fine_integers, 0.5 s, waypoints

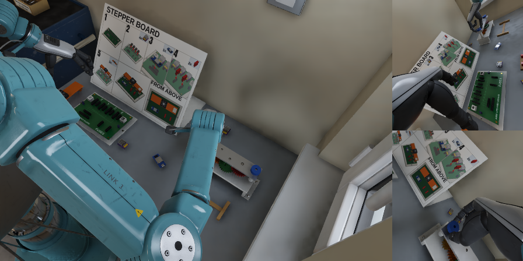R 334 -466 120, 0 0 -100, 100 4 0, 11, tips 11 29 124, 19 66 125, 6 44 70. L 367 -15 180, 0 0 -100, -59 80 0, 96, tips 15 12 123, 21 -106 124, 4 -106 125. Base. Camera -119 -539 786, 57 12 -81, 31 -95 7
33398,-46599,11988,21712,22702,-10,1104,1113,2903,12418,1919,6567,12493,649,4447,6965,36700,-1497,17962,-9812,29835,-16,9600,1516,1195,12311,2120,-10565,12424,410,-10618,12530,0,0,0

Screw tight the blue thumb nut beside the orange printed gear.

33327,-46561,12023,21730,22696,-17,1890,1776,2368,12440,1391,7021,12514,652,4448,6889,36677,-1482,17973,-9811,29832,-20,9600,1515,1193,12311,2122,-10561,12426,410,-10614,12531,2,1,0
